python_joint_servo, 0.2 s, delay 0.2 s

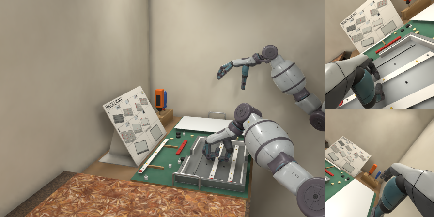R joints 18 31 29 124 46 -82 -6, 585 -482 274, 38 3 -93, 92 8 38, 119, tips 21 -14 152, 30 130 154, 6 130 155. L joints 38 24 -51 114 5 -92 57, 587 11 17, 0 2 -100, -100 -6 0, 3, tips 24 -41 133, 27 -75 135, 9 -55 84. Torso joints 554. Base. Camera 444 1195 599, 30 -91 -28, -95 -31 -1
right.servo_j([0.306, 0.542, 0.504, 2.171, 0.803, -1.431, -0.109])
right.gripper.move(0.119)
right.move_thumb(0.021, -0.014, 0.152)
right.move_index(0.030, 0.130, 0.154)
right.move_middle(0.006, 0.130, 0.155)
left.servo_j([0.656, 0.417, -0.898, 1.995, 0.090, -1.606, 0.996])
left.gripper.move(0.003)
left.move_thumb(0.024, -0.041, 0.133)
left.move_index(0.027, -0.075, 0.135)
left.move_middle(0.009, -0.055, 0.084)
torso.move(0.554)
base.move(0.000, 0.000, 0.000)

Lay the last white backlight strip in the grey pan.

right.servo_j([0.306, 0.542, 0.503, 2.169, 0.802, -1.431, -0.109])
right.move_thumb(0.021, -0.013, 0.152)
left.servo_j([0.694, 0.414, -0.885, 2.015, 0.119, -1.645, 0.987])
left.gripper.move(0.004)
left.move_thumb(0.024, -0.040, 0.133)
left.move_index(0.027, -0.076, 0.135)
left.move_middle(0.009, -0.054, 0.090)
